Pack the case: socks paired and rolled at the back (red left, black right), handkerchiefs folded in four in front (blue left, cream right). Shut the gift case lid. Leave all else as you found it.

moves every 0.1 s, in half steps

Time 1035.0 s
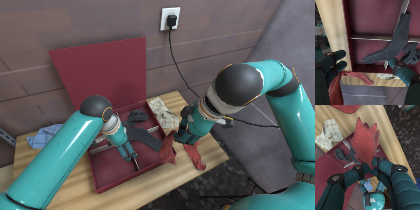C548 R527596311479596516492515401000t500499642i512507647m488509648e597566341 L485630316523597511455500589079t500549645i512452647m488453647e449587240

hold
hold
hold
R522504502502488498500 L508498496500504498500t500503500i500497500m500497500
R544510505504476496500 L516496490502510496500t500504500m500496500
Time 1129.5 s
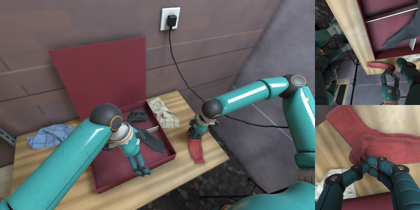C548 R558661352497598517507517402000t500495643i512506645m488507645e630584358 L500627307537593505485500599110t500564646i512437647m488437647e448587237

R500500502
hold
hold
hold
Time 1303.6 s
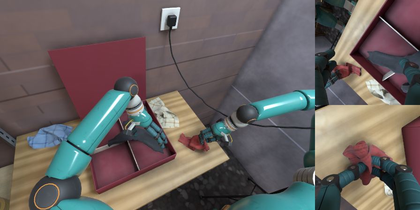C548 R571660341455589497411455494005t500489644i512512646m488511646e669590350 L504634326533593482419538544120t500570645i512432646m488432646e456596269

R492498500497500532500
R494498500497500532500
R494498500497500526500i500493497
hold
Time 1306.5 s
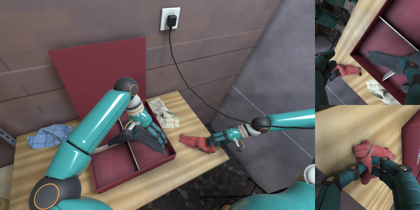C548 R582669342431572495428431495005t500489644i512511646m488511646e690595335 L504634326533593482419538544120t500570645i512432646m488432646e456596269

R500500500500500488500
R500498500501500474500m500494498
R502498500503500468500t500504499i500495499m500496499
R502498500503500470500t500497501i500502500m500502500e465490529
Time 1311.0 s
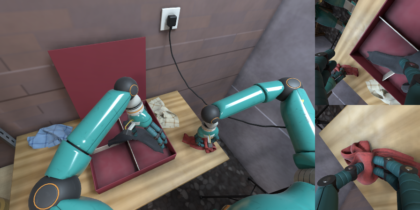C548 R576669343524597499403524503015t500486643i512517645m488518645e631588360 L504634326533593482419538544120t500570645i512432646m488432646e456596269

hold
Rt500505499i500495499m500496499
hold
Rm500496500
Rt500505499i500496500m500495500
Ri500496499
Ri500495499m500495499
Rt500506498i500494498m500494498
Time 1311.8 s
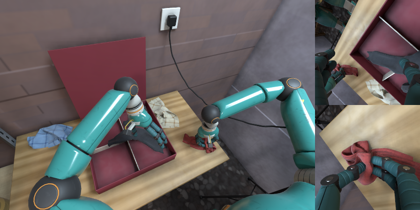C548 R576669343524597499403524503008t500489643i512514645m488514646e631588360 L504634326533593482419538544120t500570645i512432646m488432646e456596269

R502496500500500508500
R502492500502500518500
R502490498502500522500
R502490498500500522500i500494499
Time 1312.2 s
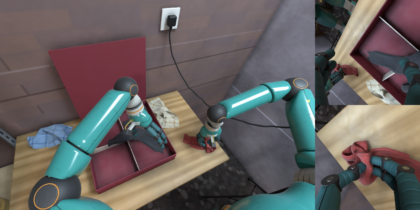C548 R577668343516599500401516503006t500490643i512513645m488513645e638588359 L504634326533593482419538544120t500570645i512432646m488433646e456596269

R502490500499500524500
R504488500501500524500t500506498e554496489
R504490500501500524500m500495498e552496487
R504492500499500524500e554498485
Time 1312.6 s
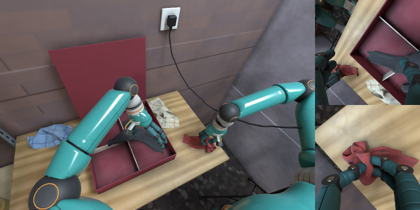C548 R577665342496600501400496504005t500490643i512512646m488513645e650587357 L504634326533593482419538544120t500570645i512432646m488432646e456596269

R506494500499500524500t500506498i500494498m500494499
R506492500501500524500
R506492500501500524500
R504492500501500524500t500507498i500493498m500494498
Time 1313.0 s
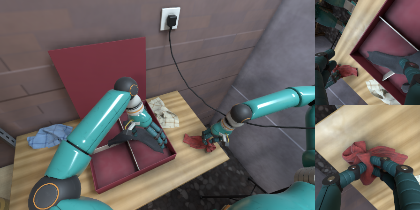C548 R577663343478598501403478503004t500491644i512512646m488512646e662588353 L504634326533593482419538544120t500570645i512432646m488433646e456596269

R502496500500500514500
Rt500507497m500493497
Rt500507497
Ri500493497
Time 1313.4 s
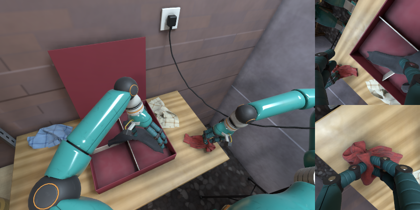C548 R578663343472596501404472503004t500491644i512512646m488512646e666589351 L504634326533593482419538544120t500570645i512432646m488432646e456596269

R500498500500500502500m500493498
R494494500500500514500
R488492500501500526500
R486490500501500532500
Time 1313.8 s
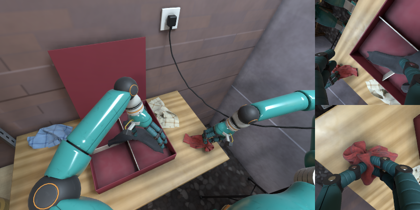C548 R576662343463593502407463503003t500491644i512512646m488512646e670590349 L504634326533593482419538544120t500570645i512432646m488433646e456596269

R486490500501500534500
R486492502501500534500i500493497
R488494502501500532500t500507497
R488496502501500532500
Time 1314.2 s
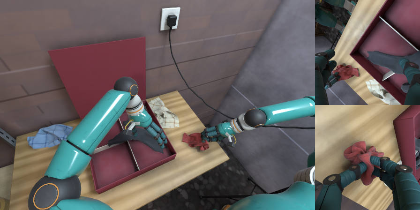C548 R572660343441581502419441503003t500491644i512511646m488512646e679592344 L504634326533593482419538544120t500570645i512432646m488432646e456596269

R488496500501500530500
R492498498500500518500
hold
R500500500500500502500
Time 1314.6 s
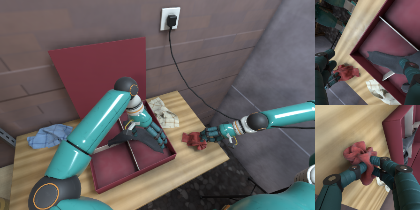C548 R570659343430572502428430503003t500491644i512511646m488512646e682594342 L504634326533593482419538544120t500570645i512432646m488433646e456596269

hold
hold
hold
hold
R500508502
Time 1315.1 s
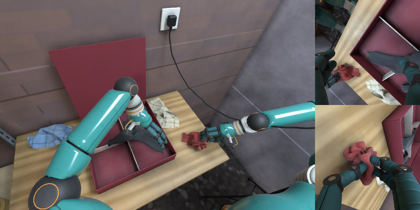C548 R571659343430571503429430503003t500491644i512511646m488512646e683594342 L504634326533593482419538544120t500570645i512432646m488432646e456596269

R500516500
R498518500
R500518500
R504516500
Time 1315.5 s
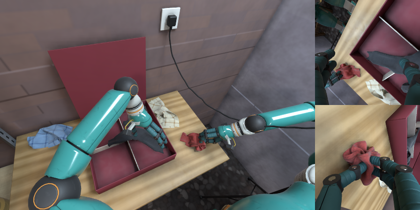C548 R570662343430571503429430503003t500491644i512511646m488512646e682595343 L504634326533593482419538544120t500570645i512432646m488432646e456596269

R508512498
R508510498
R510508500
R512506500
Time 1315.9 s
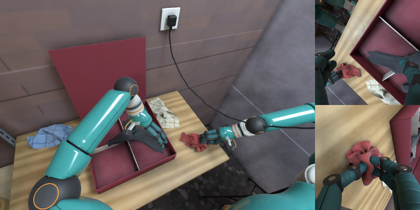C548 R572665343430571503429430503003t500491644i512511646m488512646e683596342 L504634326533593482419538544120t500570645i512432646m488433646e456596269

R514504500
R516504500
R516504500e510490488
R514504498e504480490
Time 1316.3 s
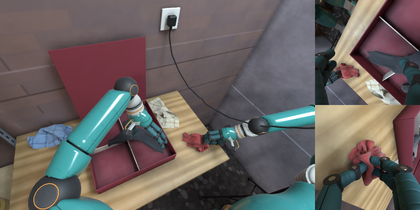C548 R576666343430571503429430503003t500491644i512511646m488512646e685594340 L504634326533593482419538544120t500570645i512432646m488432646e456596269

R514502498e502476490
Re502484492
R504500500
hold
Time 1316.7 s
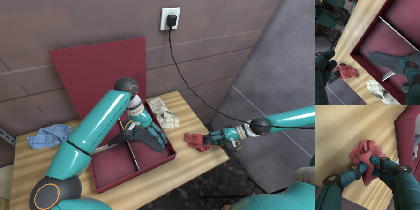C548 R577666343430571503429430503003t500491644i512511646m488512646e685591338 L504634326533593482419538544120t500570645i512432646m488432646e456597269

hold
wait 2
R506502500
R512502498e506492490
R516502498e508490488
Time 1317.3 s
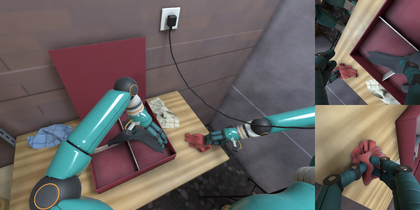C548 R579666342430571503429430503003t500491644i512511646m488512646e686591337 L504634326533593482419538544120t500570645i512432646m488432646e456597269

R518502500e512494486
R520506500
R516504498
R516504498
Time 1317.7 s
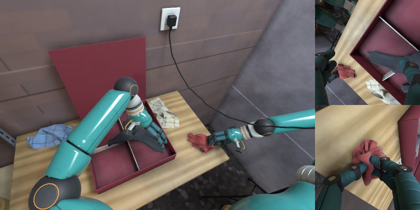C548 R582667342430571503429430503003t500491644i512511646m488512646e689590334 L504634326533593482419538544120t500570645i512432646m488432646e456596269

R516504498
R514504500
R514504500
hold
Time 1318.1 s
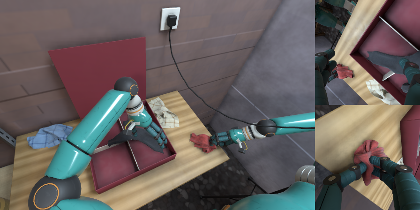C548 R586668342430571503429430503003t500491644i512511646m488512646e693592330 L504634326533593482419538544120t500570645i512432646m488432646e456596269

hold
hold
hold
R492486502500500494500
R484470502500500488500e480478516
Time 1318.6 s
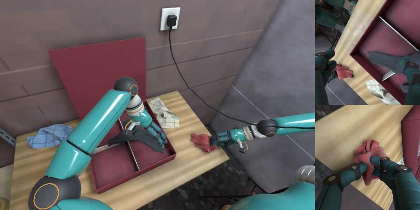C548 R586668342430572503428430503003t500491644i512511646m488512646e692592331 L504634326533593482419538544120t500570645i512432646m488432646e456596269

R478462500498500486500e472466519
R478464500498500486500e466458521
R480464500500498486500e466462519
R480462502500498486500i500493498e468466519
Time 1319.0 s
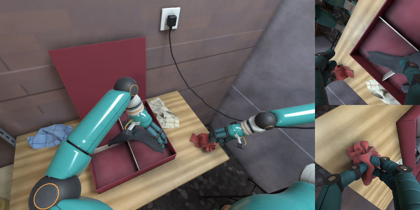C548 R581659342439579502421439503003t500491644i512511646m488512646e686584335 L504634326533593482419538544120t500570645i512432646m488432646e456596269

R480462502500496486500e466470517
R480464502500496486500e466472517
R478464502500496486500t500508497m500493497e466474517
R478464502500496486500e462474517
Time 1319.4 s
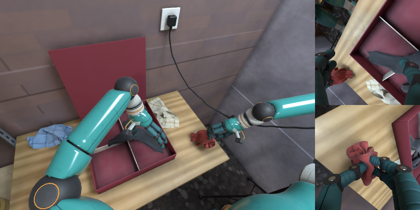C548 R577651343448586501414448500003t500491644i512511646m488511646e678577339 L504634326533593482419538544120t500570645i512432646m488432646e456596269

R478462502500496484500e464476515
R478460502500496486500i500493497e464478515
R478462500500496486500e462480515
R478464500500496486500e460482515
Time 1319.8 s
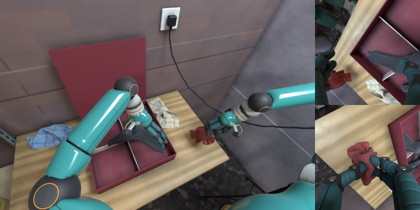C548 R573644343457590499410457498003t500491644i512511646m488511646e670572342 L504634326533593482419538544120t500570645i512432646m488432646e456596269

R478462504500496486500e458486515
R476462507500496486500e456486515
R472462507500496486500e452488517
R470462507500496486500e450490517
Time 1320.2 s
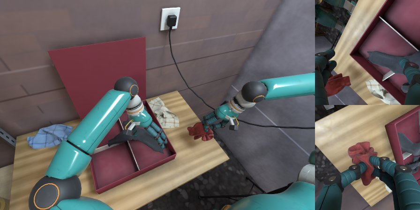C548 R569636344467594498406467495003t500491644i512510646m488511646e660569346 L504634326533593482419538544120t500570645i512432646m488432646e456596269

R472462507502496486500e450492515
R474464507502496486500e450494515
R474462505500494486500e450496513
R476466505500496488500e452496511
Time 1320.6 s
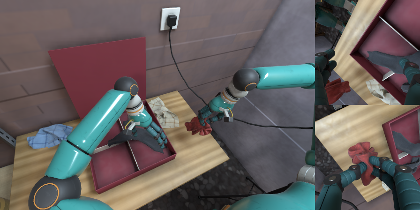C548 R562626345479598498403479491003t500491644i512510646m488511646e649568349 L504634326533593482419538544120t500570645i512432646m488432646e456596269

R484480504500498492500e470500507
hold
hold
hold
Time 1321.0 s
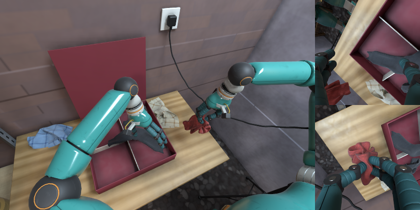C548 R560624346482598498402482490003t500491645i512510646m488511646e645568350 L504634326533593482419538544120t500570645i512432646m488432646e456596269

hold
hold
hold
hold
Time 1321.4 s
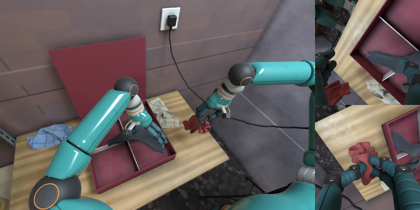C548 R560624346482598498402482490003t500491645i512510646m488511646e645568350 L504634326533593482419538544120t500570645i512432646m488432646e456596269

hold
hold
hold
hold
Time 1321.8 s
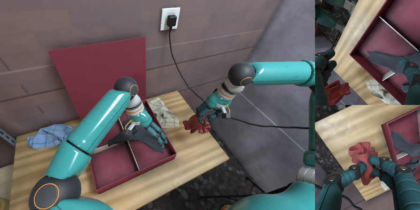C548 R560624346482598498402482490003t500491645i512510646m488511646e645568350 L504634326533593482419538544120t500570645i512432646m488432646e456596269

hold
hold
hold
hold
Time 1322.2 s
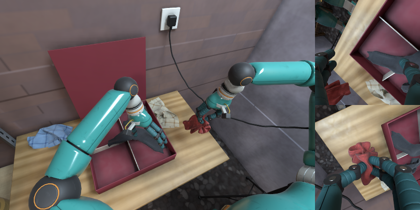C548 R560624346482598498402482490003t500491645i512510646m488511646e645568350 L504634326533593482419538544120t500570645i512432646m488432646e456596269

hold
hold
B500501501
B502506506
